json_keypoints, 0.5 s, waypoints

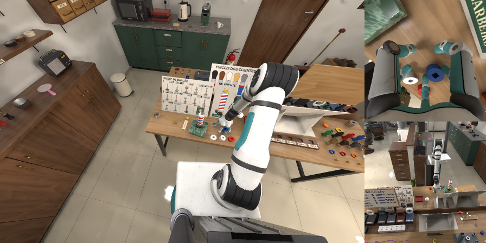R 520 -104 29, 3 13 -99, -17 -98 -13, 77, tips 0 -44 147, 42 -14 146, 28 39 147, -28 39 148, -41 -13 146. Base. Camera 13 188 888, 54 2 -84, 3 -100 0
{"arm": {"points": [516.7, -119.0, 148.1, 528.1, -56.5, 35.3, 511.9, -151.6, 22.8], "thumb": [0.0, -43.9, 146.6], "index": [41.8, -13.7, 146.3], "middle": [28.3, 39.2, 147.4], "ring": [-27.5, 39.0, 147.7], "little": [-41.4, -13.5, 146.3]}, "base": [0.0, 0.0, 0.000]}

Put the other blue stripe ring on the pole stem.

{"arm": {"points": [516.5, -118.8, 163.7, 526.5, -64.3, 49.8, 513.0, -143.2, 39.5], "thumb": [0.0, -43.8, 146.4], "index": [42.1, -13.9, 146.4], "middle": [21.3, 34.9, 146.2], "ring": [-21.1, 35.2, 146.1], "little": [-41.8, -13.5, 146.4]}}
